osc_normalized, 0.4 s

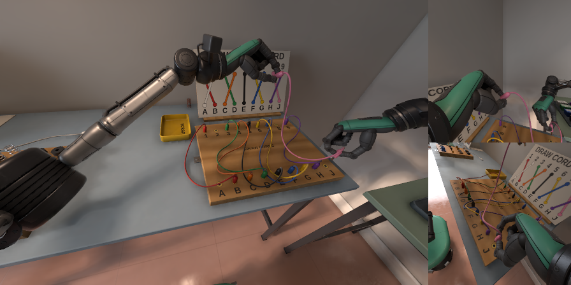R 416 -431 873, -22 25 -94, 76 65 -1, 1, tips 15 34 107, 24 55 109, 7 45 63, -10 43 56, -22 42 51. L 560 -248 1051, -23 -86 -46, -55 51 -66, 1, tips 16 -35 124, 16 -57 125, 7 -45 63, -10 -43 56, -22 -42 51. Base. Camera 214 -19 1165, 71 -18 -69, -19 -98 6

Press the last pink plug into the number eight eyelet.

[0.024, -0.033, -0.102, 0.000, 0.000, 0.000, 1.00, 0.008, -0.021, 0.010, -0.001, 0.021, 0.012, 0.000, 0.000, 0.000, 0.000, 0.000, 0.000, 0.000, 0.000, 0.000, 0.000, 0.000, 0.000, 0.000, 0.000, 0.000, 1.00, 0.000, 0.000, 0.000, 0.000, 0.000, 0.000, 0.000, 0.000, 0.000, 0.000, 0.000, 0.000, 0.000, 0.000, 0.000, 0.000, 0.000, 0.000]
